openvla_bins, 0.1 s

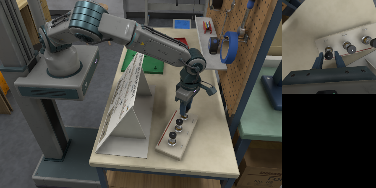R 176 60 906, 1 75 66, -61 53 -59, 35. Base. Camera 1546, -1 -75 -66

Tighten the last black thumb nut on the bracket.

128 128 128 128 96 99 80 128 128 128
